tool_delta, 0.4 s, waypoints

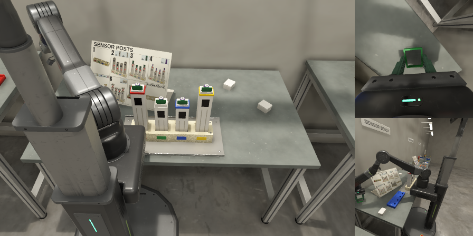R -576 896 1176, 0 100 0, -74 0 67, 46. Base. Camera 926, 1 72 70, 100 -2 0

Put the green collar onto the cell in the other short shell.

R553394402496498458490
